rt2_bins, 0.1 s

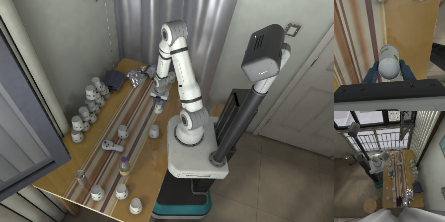R 220 -298 148, 0 0 -100, -95 31 0, 49. Base. Camera 281 649 1297, -8 -61 -79, -100 1 9

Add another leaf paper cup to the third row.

0 146 130 134 128 128 128 144 128 128 128
